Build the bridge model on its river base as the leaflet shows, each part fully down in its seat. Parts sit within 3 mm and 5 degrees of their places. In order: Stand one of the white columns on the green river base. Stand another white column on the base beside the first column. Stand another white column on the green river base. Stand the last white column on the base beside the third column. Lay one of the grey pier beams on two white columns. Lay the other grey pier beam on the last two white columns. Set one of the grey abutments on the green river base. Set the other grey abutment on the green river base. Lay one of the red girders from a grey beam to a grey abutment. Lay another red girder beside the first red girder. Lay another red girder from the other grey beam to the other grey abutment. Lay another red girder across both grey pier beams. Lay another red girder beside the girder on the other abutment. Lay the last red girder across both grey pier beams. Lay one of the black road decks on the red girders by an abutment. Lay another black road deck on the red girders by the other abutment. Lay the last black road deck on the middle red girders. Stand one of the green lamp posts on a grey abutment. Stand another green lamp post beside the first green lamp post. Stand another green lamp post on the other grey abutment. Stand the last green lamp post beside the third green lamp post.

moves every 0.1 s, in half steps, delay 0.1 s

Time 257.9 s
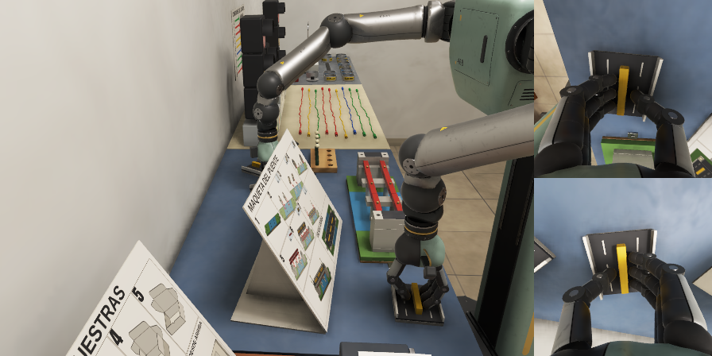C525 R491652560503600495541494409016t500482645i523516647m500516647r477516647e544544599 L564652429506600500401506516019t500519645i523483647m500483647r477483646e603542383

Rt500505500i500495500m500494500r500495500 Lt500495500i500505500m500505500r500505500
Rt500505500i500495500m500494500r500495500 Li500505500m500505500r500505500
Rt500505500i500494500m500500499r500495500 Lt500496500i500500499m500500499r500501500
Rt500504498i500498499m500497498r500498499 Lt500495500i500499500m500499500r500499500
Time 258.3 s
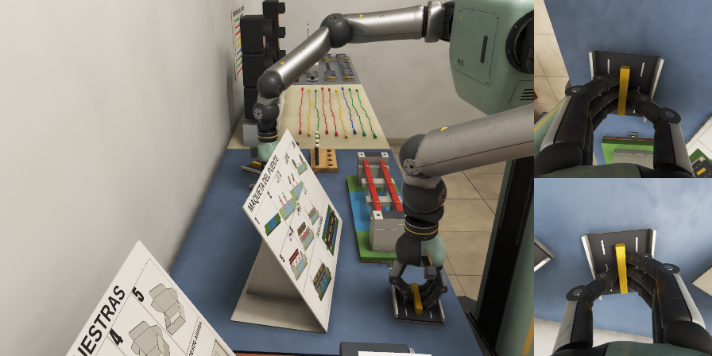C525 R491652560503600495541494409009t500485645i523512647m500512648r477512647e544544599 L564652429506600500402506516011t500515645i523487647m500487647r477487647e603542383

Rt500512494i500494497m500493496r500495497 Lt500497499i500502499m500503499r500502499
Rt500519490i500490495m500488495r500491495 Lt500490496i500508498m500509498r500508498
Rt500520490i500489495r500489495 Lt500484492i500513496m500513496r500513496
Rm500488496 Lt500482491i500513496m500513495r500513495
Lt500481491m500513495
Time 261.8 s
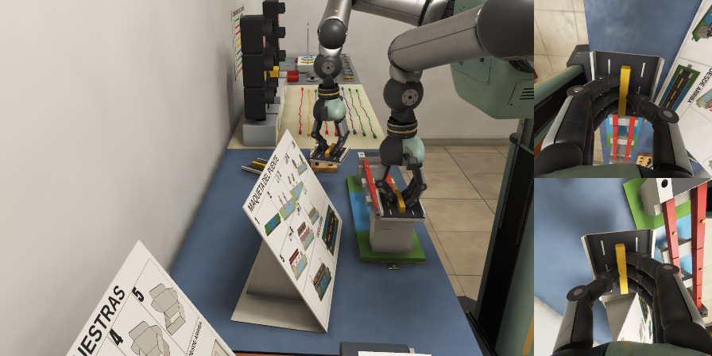C525 R536618550506600498593494463006t500487644i523511646m500511647r477511646e551517616 L563616469507600500401507511006t500513644i523489647m500489647r477489646e576518402

R558494493500484498500 L503500558502498500500e459490551
R558498495500486500500 L503498558
R558500497500486500500 L503498558
R559500499500484498500e499496496 L505500558500498502500
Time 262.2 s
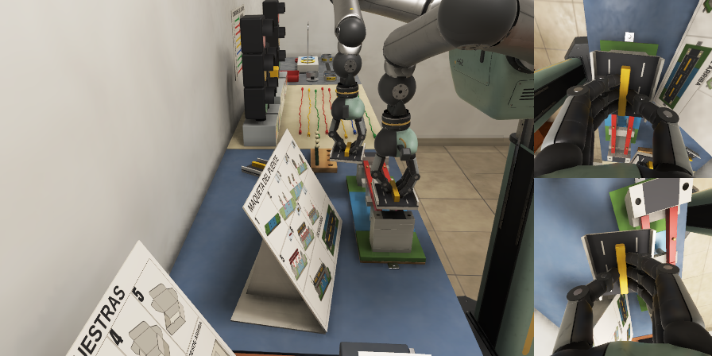C525 R549617548506600499597494475006t500487644i523511646m500511647r477511646e552516616 L563616482507600500401507510006t500513644i523489647m500489647r477489646e566516414

R558500497500484498500e499494492 L506504554
R560500497500484500500 L503510546
R556502497500486500500 L503518532
R548508497500488498500 L502526516
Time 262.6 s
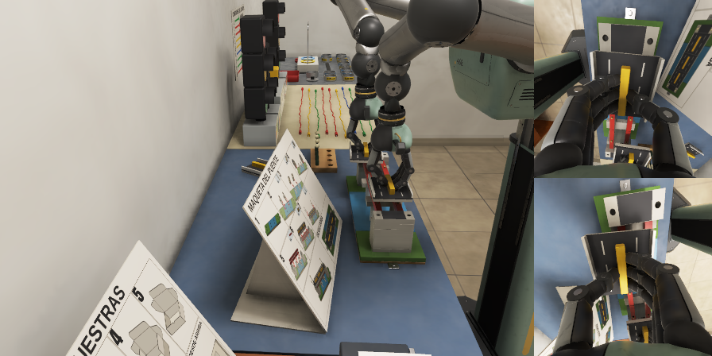C525 R561618548507600500599493487006t500487644i523511646m500511647r477511646e551516615 L564618493506600500401506509006t500513644i523489647m500489647r477489646e559517425

R536516496500490498500 L501528506
R522524499500494500500 L502522502
R510526498 L502512500
R506520501 L502504500
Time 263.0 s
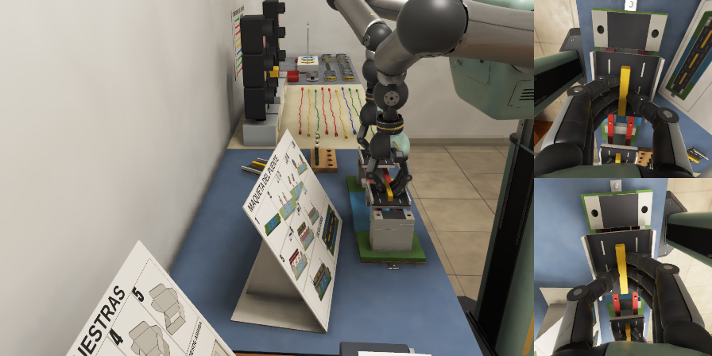C525 R568622548507600500599493493006t500487644i523511646m500511647r477511646e550518612 L564624494507600500401507509006t500513644i523489647m500489647r477489646e556521428

R502512502
R502504500
hold
Li500512495
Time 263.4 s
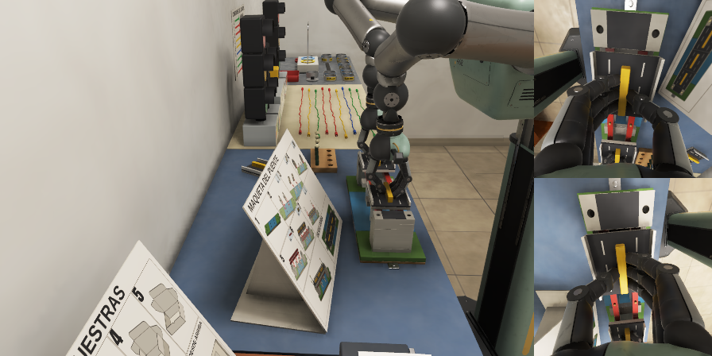C525 R568625548507600500599493493006t500487644i523511646m500511647r477511646e549521611 L564624494507600500401506509006t500513644i523489647m500489647r477489646e556522428

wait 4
R502498500
hold
hold
R502500500 L504500499498498498500
R504502501500502500500 L504504497
R505504503 L504504497
L504502497
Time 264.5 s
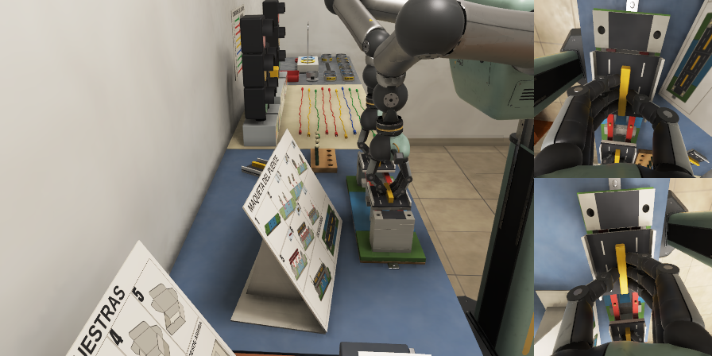C525 R568625548507600500599493492006t500487644i523511646m500511647r477511646e549521611 L564625494507600499401507508006t500513644i523489647m500489647r477489646e555522429

L504500497
hold
R502502500 L502500500
R502504502 L502502500
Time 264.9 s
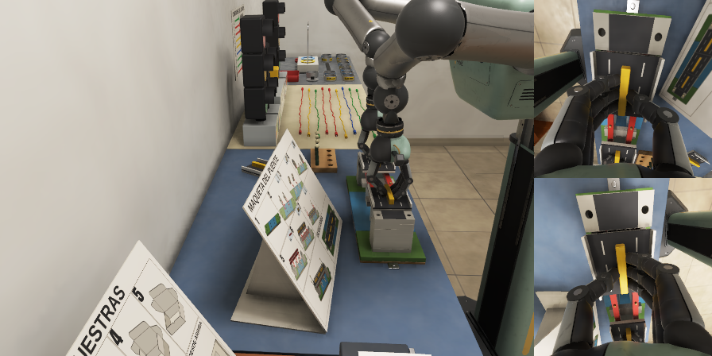C525 R568626548507600500599493492006t500487644i523511646m500511647r477511646e549522611 L564625493507600499401507508006t500513644i523489647m500489647r477489646e556522428

R502504502 L502504500
R502504500 L502504500
R502504500 L502504502
R504504499 L502504502
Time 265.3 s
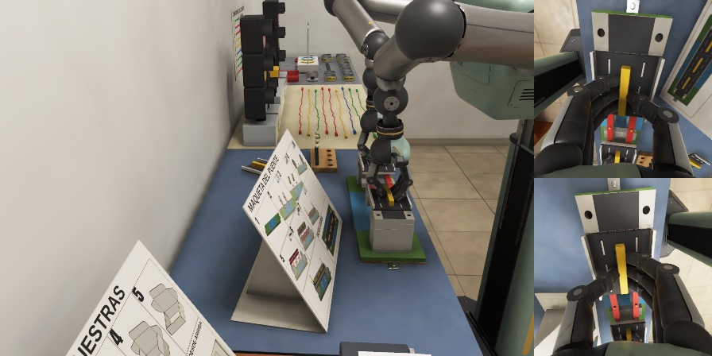C525 R568627548507600500599493492006t500487644i523511646m500511647r477511646e549523611 L564626493507600499401507508006t500513644i523489647m500489647r477489646e555523428

R502504500 L502504500
R502504500 L502504500
Ri500489495r500490496
hold
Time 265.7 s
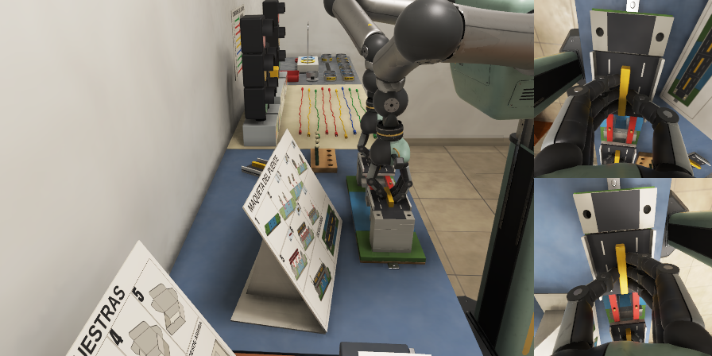C525 R568628548507600500599493492006t500487644i523511646m500511647r477511646e548524611 L564627493507600499401507508006t500513644i523489647m500489647r477489646e555524428

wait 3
Rt500510496i500494498m500494498r500495498 L502502500t500491496i500506498m500506498r500506498
R502498502t500501500i500499500m500499500r500499500 L502500500t500499500i500501500m500501500r500501500
Rt500499500i500501500m500501500r500501500 Lt500501500i500499500m500499500r500499500
R502498500 L502498500
R502488500t500499500i500501500m500501500r500501500 L502488500t500501500i500499500m500499500r500499500
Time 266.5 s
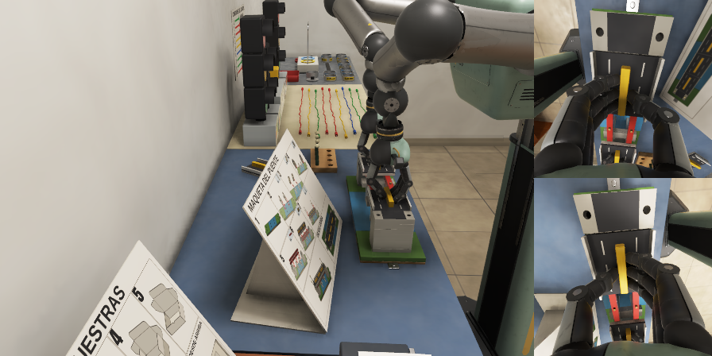C525 R568628548507600500599493492009t500485645i523512647m500512647r477512647e548523611 L564627493507600499401507508009t500514645i523488647m500487647r477487647e555524428

R502476502i500501500m500501500r500501500e505478503 L502476500t500501500i500499500m500499500r500499500
R502466502t500495500i500505500m500505500r500505500e509470505 L504466499t500505499i500495499m500495499r500495499
R500462500t500494500i500506500m500507500r500506500 L504462497t500508500i500492500m500492500r500492500
R493466505500498500500t500495500 L498466490t500507500m500493500r500493500e514474486
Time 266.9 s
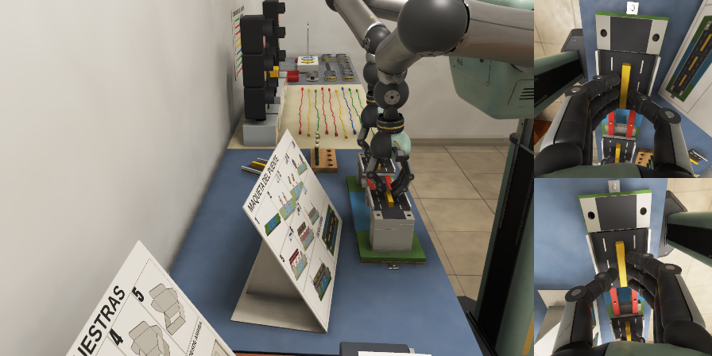C525 R568622548507600500599493492014t500483645i523515647m500515647r477515646e549519612 L564622493507600500401507508014t500517644i523485647m500485647r477485646e556521428

R481470509500494500500 L493474479i500495500e519476477
R466470517500490500500i500502500 L488474461500498500500
R457466523500488500500r500501500 L484470448500496502500
R450476528500486502500 L485472442
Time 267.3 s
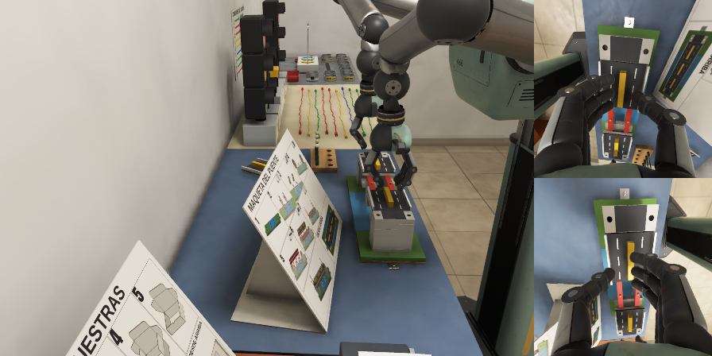C525 R561614552507600500600493499023t500479645i523519647m500520647r477519647e554513619 L561615485507600500400507506025t500522645i523479647m500479647r477479647e563515418

R447492535500484502500 L488478439500498500500
R444502541500482500500 L492486436498496500500e545490449
R444508543500480500500 L493492432498496500500e549480454
R444510541500480500500 L493492432e551488454
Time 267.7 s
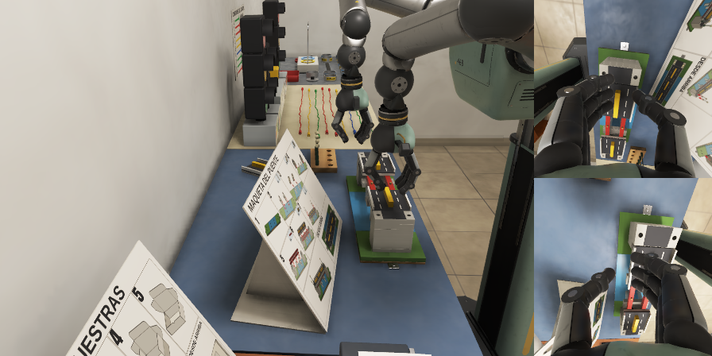C525 R548614560507600501599493512023t500479645i523519647m500520647r477519647e558514625 L559611471506600500400506504026t500522645i523479647m500479647r477479647e574512406

R446510541500480500500 L493492432500498500500e551502454
R444508541500480502500 L495494432500496500500
R444508541500482502500 L495496432498496500500
R446508541500482502500e500498502 L493496432498496500500
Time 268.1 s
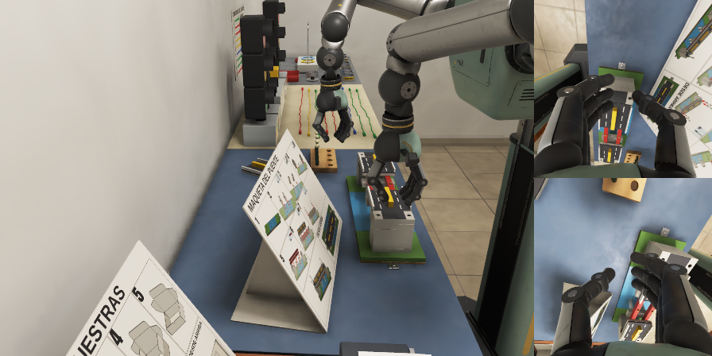C525 R537616568507600502597493525023t500479645i523519647m500520647r477519647e559515628 L558610458506600501400506502026t500522645i523479647m500479647r477479647e584513398

R444508541500480502500e500496498 L493494432
R444508541500480502500 L494494434500498500500
R446512543500480500500 L495494432500496500500
R445514539500480500500 L495492432
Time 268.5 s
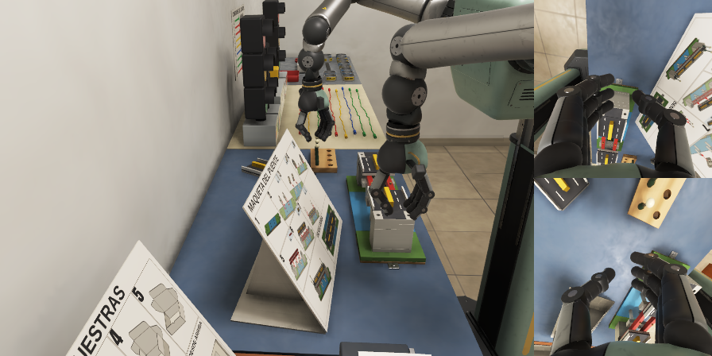C525 R524618577506600502592493539023t500479645i523519647m500520647r477519647e559515629 L556609442507600501400507500026t500522645i523479647m500479647r477479647e595517389

R445520537500480502500 L494494436498498500500
R445522537500480502500 L495496442498496500500
R445522539500480502500 L494496450e521502493
R445520539500480502500 L496496464e512494498
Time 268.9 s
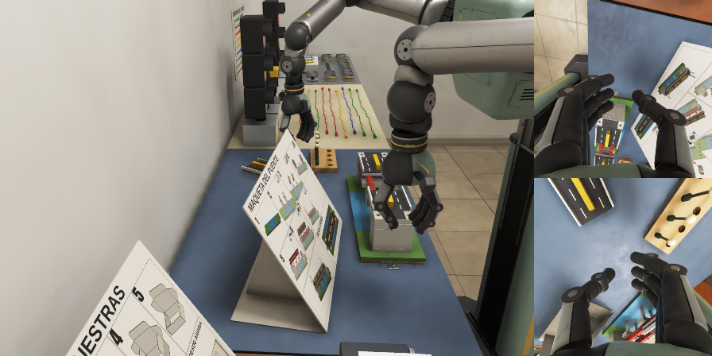C525 R511623585506600503584493553023t500479645i523519647m500520647r477519647e557517627 L555609428507600501400507498026t500522645i523479647m500479647r477479647e605522384

R445520539500480502500e483526482 L499496478e506494499
R445522539500480502500e480530479
R445524539500480502500e480534477 L502498500
R447522537500478502500e480536473
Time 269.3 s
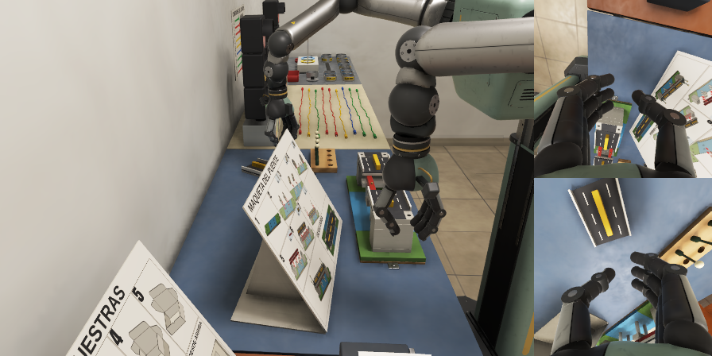C525 R498628593505600504575493566023t500479645i523519647m500520647r477519647e554522623 L554608424506600501400506498026t500522645i523479647m500479647r477479647e608522383

R449524536500480500500e479534467
R454532529500484502500e478538465
R461542522500486502500e478550465
R471554519500490502500e480556465
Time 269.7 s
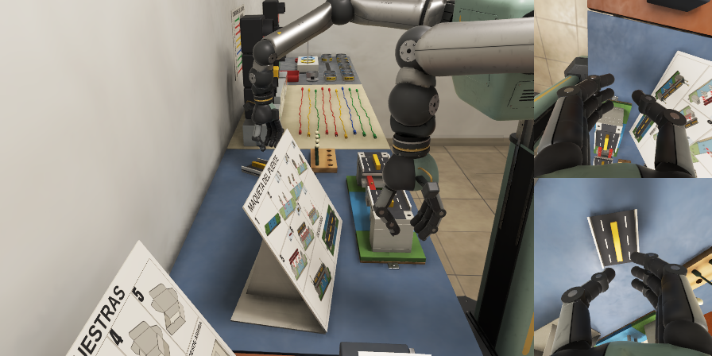C525 R487635600504600505565494576023t500479645i523519647m500520647r477519647e550529617 L554608424506600500400506497026t500522645i523479647m500479647r477479647e608522383

R478560514500492502500e484560462 Le494500503
R489558508e489558471
R499548504
R500534502
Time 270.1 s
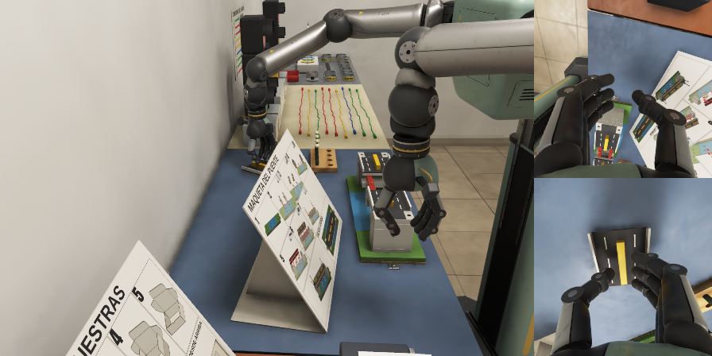C525 R482648602504600505561493579023t500479645i523519647m500520647r477519647e547541610 L554608424507600500400507497026t500522645i523479647m500479647r477479647e608522383

R502522500
R504510499
hold
R502500502
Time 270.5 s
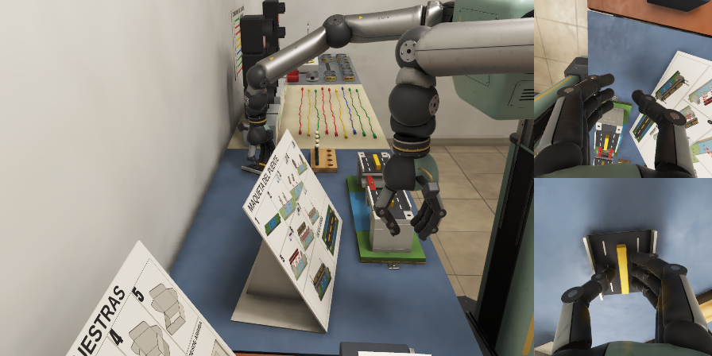C525 R482652602504600505561494579023t500479645i523519647m500520647r477519647e547545609 L554608424506600500400506497026t500522645i523479647m500479647r477479647e608522383

hold
Rt500499500
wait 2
Rt500503501i500496500m500495500r500497500
Rt500504501i500495500m500494500r500495500
Ri500495500
Rt500505500i500495500m500494499r500495500
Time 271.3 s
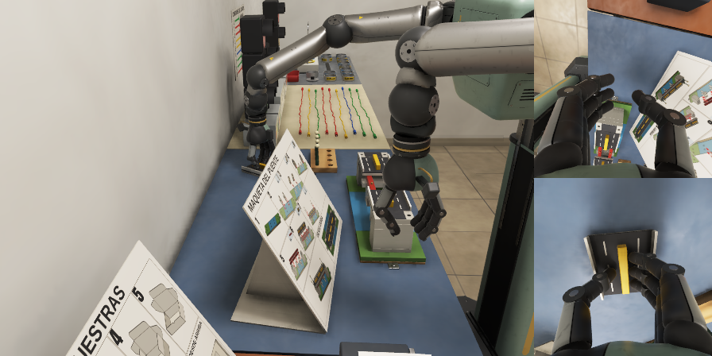C525 R482652602503600505561494579017t500481645i523516647m500516647r477517647e547545609 L554608424506600500400506497026t500522645i523479647m500479647r477479647e608522383

Rt500506500i500495500m500493500r500495500
Rt500506500i500494500m500499500r500495500
Rt500506500i500500499r500500499
Rt500504498i500497499m500496498r500498499
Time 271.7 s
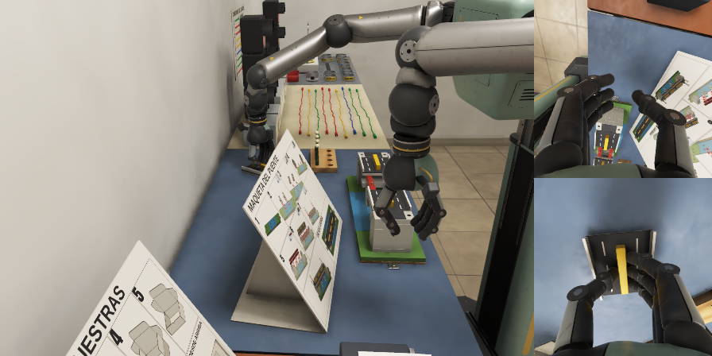C525 R482652602503600505562494579010t500486646i523513647m500513648r477513647e547545609 L554608424506600500400506497026t500522645i523479647m500479647r477479647e608522383

Rt500511494i500493497m500490496r500493497
Rt500518491i500488496m500486495r500488496
Rt500520490i500487495m500486495r500487496
Rr500489496
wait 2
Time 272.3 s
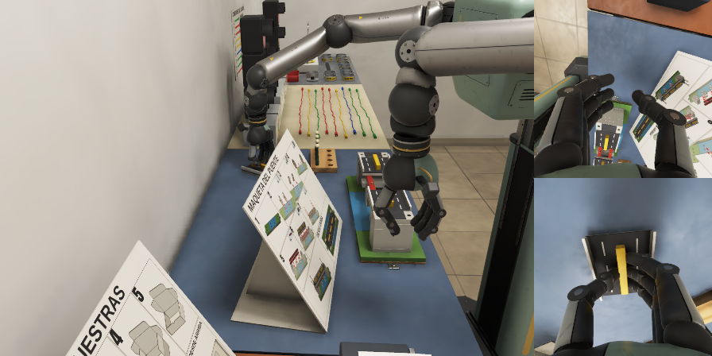C525 R482652602504600505561494579006t500487645i523511647m500511647r477512646e547546609 L554608424506600500400506497026t500522645i523479647m500479647r477479647e608522383

R502494500
R502490500
R502482502500500500500
R505478503
R504472501
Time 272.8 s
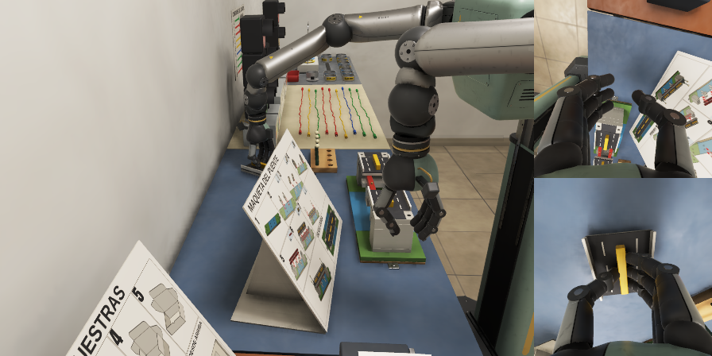C525 R482650602504600505561494579006t500487645i523511647m500511647r477512647e547544609 L554608424507600500400507497026t500522645i523479647m500479647r477479647e608522383

R504466499
R506464497500502500500
R509464495500504500500
R515456490500506500500
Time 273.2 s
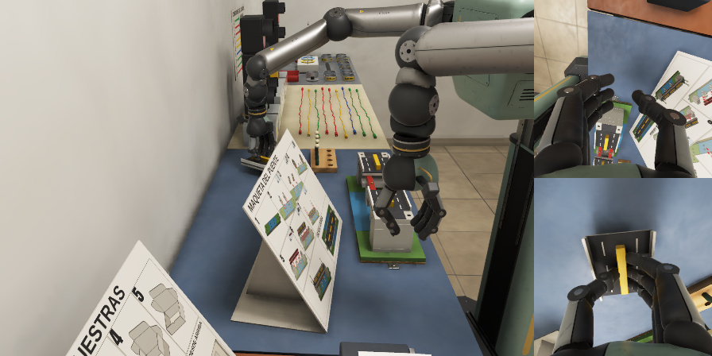C525 R482644602504600505562494578006t500487645i523511647m500511647r477512647e547540611 L554608424506600500400506497026t500522645i523479647m500479647r477479647e608522383

R518446487500508500500
R520442485500508500500
R524444482500508498500
R529454477500510498500
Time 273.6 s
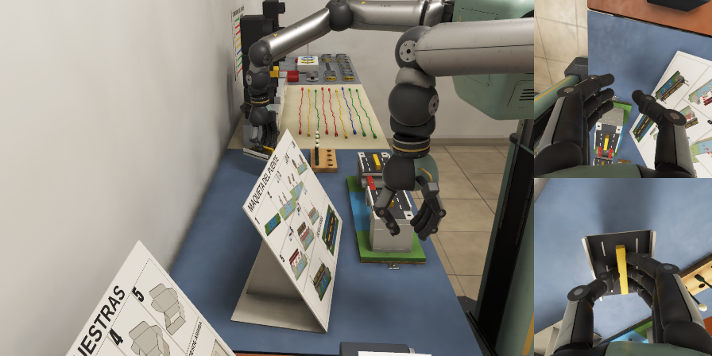C525 R485633599504600505566494575006t500487645i523511647m500511647r477512647e549533616 L554608424507600500400507497026t500522645i523479647m500479647r477479647e608522383

R536464470500514500500
R541474465500516500500e510476515
R544480461500516500500e507476509
R548482458500516498500e507484509
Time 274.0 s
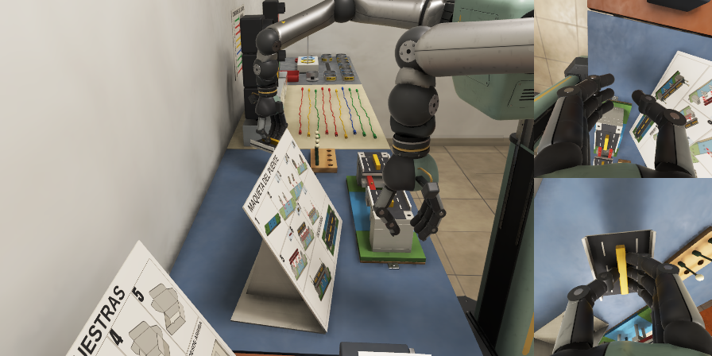C525 R493625592504600505573494568006t500487645i523511647m500511647r477512647e552527621 L554608424507600500400507497026t500522645i523479647m500479647r477479647e608522383

R548484458498516498500e505482503
R548484460498518498500e504478501
R546482460500518500500e504484501
R546484460500516500500e502488498
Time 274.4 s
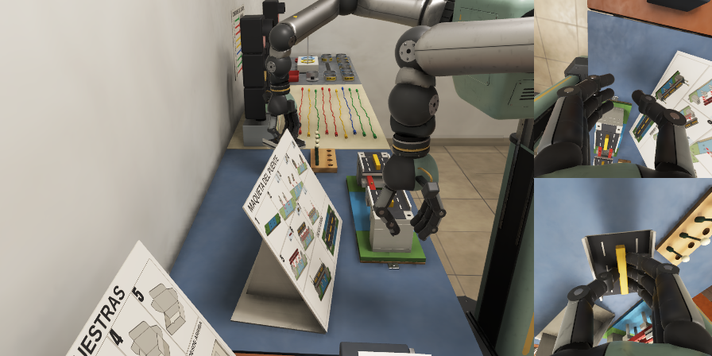C525 R503622583505600504581494558006t500487645i523511647m500511647r477512647e554522623 L554608424506600500400507497026t500522645i523479647m500479647r477479647e607521383

R546484460500516500500e501478494
R544482461500516500500e501478492
R546484460500516498500e501490494
R546484458498516498500e499496494
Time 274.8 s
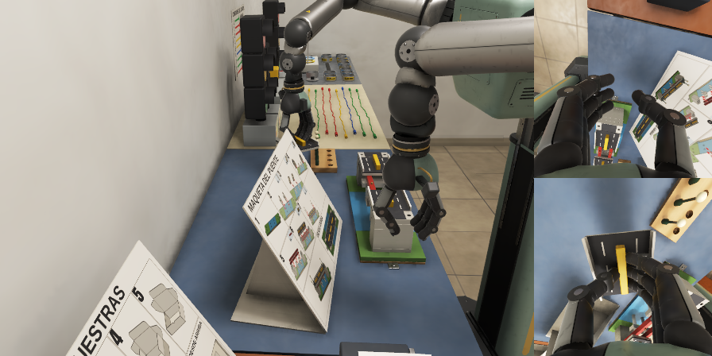C525 R514618573505600504589494546006t500487645i523511647m500511647r477511646e555518623 L554608424507600500400507497026t500522645i523479647m500479647r477479647e608522383

R546486458500516500500e498486488
R546490458500516500500e495478481
R546494456500516498500e493486481
R546494456500514498500e491496481
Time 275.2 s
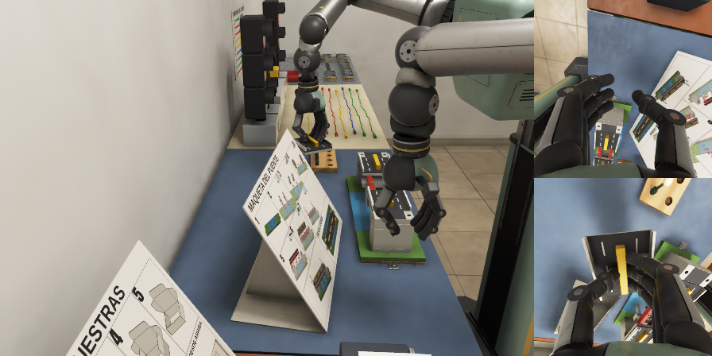C525 R523616565506600503593494536006t500487645i523511647m500511647r477511646e555515621 L554608424507600500400507497026t500522645i523479647m500479647r477479647e608522383

R548496456498514500500e491502481
R546496456498516500500
R544494457500516500500
R544496457500516500500
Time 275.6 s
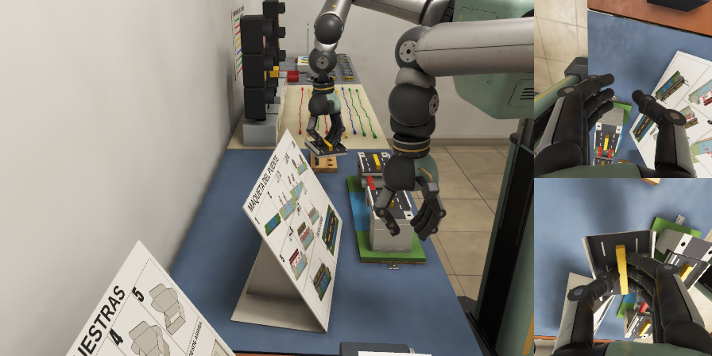C525 R533615555506600502597494525006t500487645i523511647m500511647r477511646e553514617 L554608424507600500400507497026t500522645i523479647m500479647r477479647e607521383

R546496456500514500500
R546494458500514498500
R544494459498516498500
R544496457498516500500
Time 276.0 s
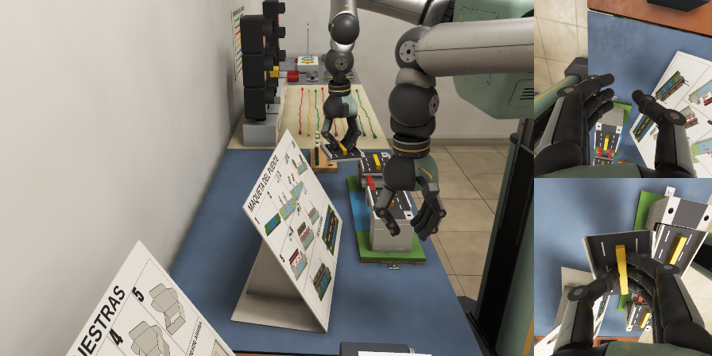C525 R542614545507600502599493513006t500487645i523511647m500511647r477511646e550515611 L554608424507600500400507497026t500522645i523479647m500479647r477479647e607521383

R546496458500514500500
R546496456500514500500
R544498457500514500500e495484452
R544500457498512500500e498474448
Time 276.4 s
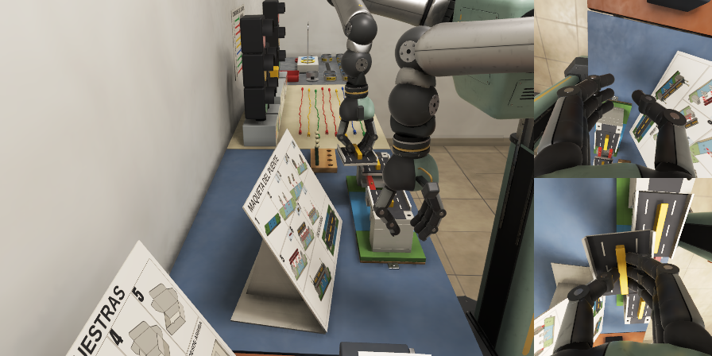C525 R553614534506600500600494500006t500487645i523511647m500511647r477511646e547514600 L554608424507600500400507497026t500522645i523479647m500479647r477479647e607522383

R544502459498510500500e494488450
R541508461498508500500e491506453
R537514466500506500500e491514455
R528520473e492518463
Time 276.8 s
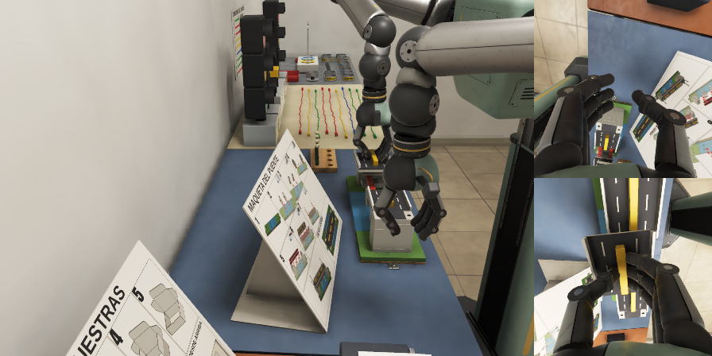C525 R562616524506600500600494493006t500487645i523511647m500511647r477511646e546514589 L554608424506600500400506497026t500522645i523479647m500479647r477479647e607521384

R518522483498502500500e494520475
R509520493e496516488
R504518499
hold
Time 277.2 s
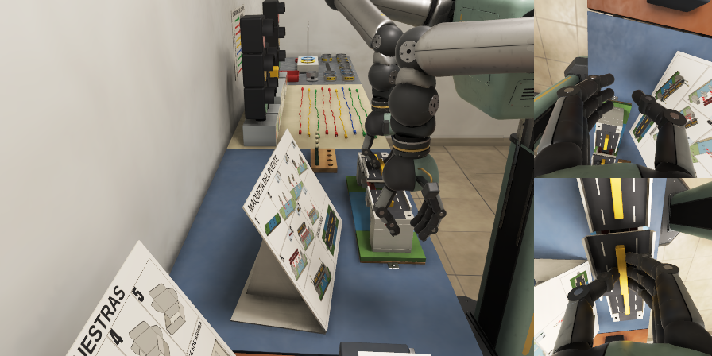C525 R565620521506600499599494492006t500487645i523511647m500511647r477511646e545516586 L554608424506600500400506497026t500522645i523479647m500479647r477479647e607522384

hold
hold
R502498502
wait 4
R503498504
hold
hold
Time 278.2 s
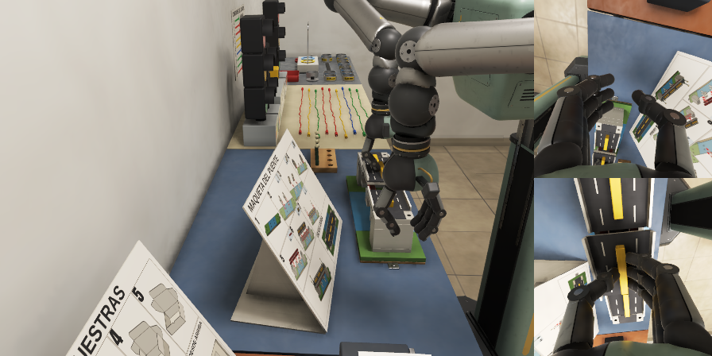C525 R565621521506600499599494492006t500487645i523511647m500511647r477511646e545517586 L554608424506600500400506497026t500522645i523479647m500479647r477479647e607522384

hold
R503500504500500498500t500519491r500489495
R503500504502500498500
hold
hold
